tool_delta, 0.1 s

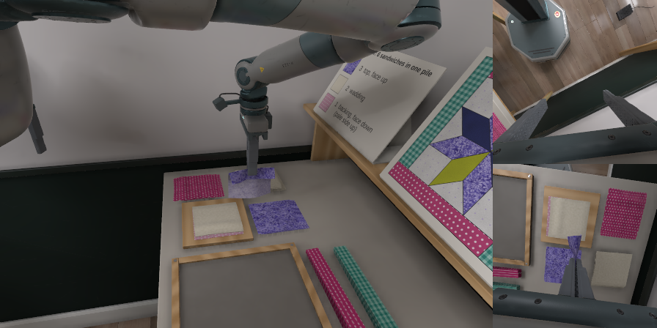R 20 458 746, 0 100 -1, -17 0 99, 2. L -604 405 767, 0 100 0, -99 0 15, 128. Base. Camera 598, 1 51 86, 100 -1 0

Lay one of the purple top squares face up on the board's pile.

R555522500500500500502 L500500500500500500500 B500500500
